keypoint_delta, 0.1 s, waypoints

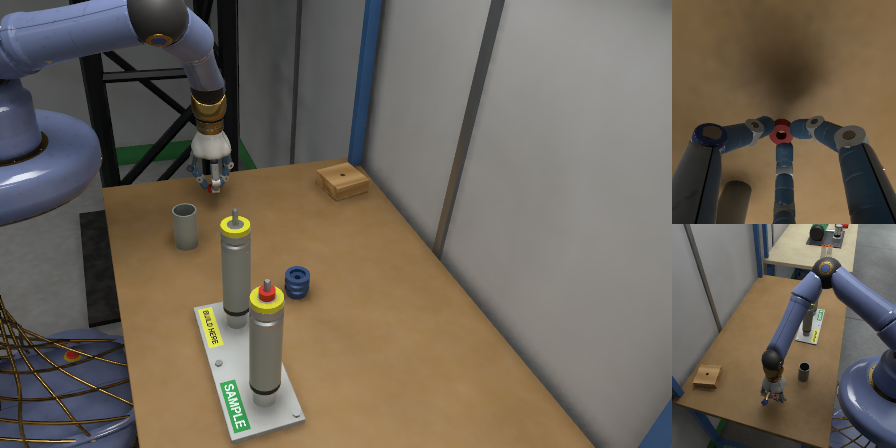R -231 745 1166, 1 100 0, 98 -1 -19, 17, tips 0 -19 145, 12 8 143, -13 8 143. Base. Camera 791, 5 58 81, 100 -9 0

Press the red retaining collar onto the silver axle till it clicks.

R513470456513500498484501504t500508496i492495496m508494496 B500500500
